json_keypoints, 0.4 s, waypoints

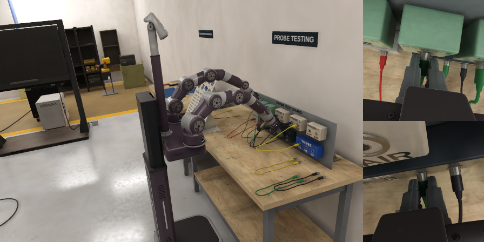R 691 -66 94, 55 0 -83, 0 -100 0, 13. L 690 186 210, 54 0 -84, 0 -100 0, 13. Base. Camera -331 -1453 867, 24 90 -35, 95 -29 -10
{"right": {"points": [624.7, -66.2, 194.4, 690.7, -49.5, 94.2, 690.8, -82.6, 94.2]}, "left": {"points": [625.8, 186.8, 310.7, 690.4, 169.7, 209.7, 690.6, 202.9, 209.6]}, "base": [0.0, 0.0, 0.000]}

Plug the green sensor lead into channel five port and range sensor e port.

{"right": {"points": [624.9, -65.6, 194.5, 690.9, -42.0, 94.2, 690.6, -90.1, 94.2]}, "left": {"points": [624.4, 184.5, 310.2, 689.8, 160.3, 209.6, 690.0, 208.5, 209.7]}, "base": [-0.4, 0.3, 0.000]}
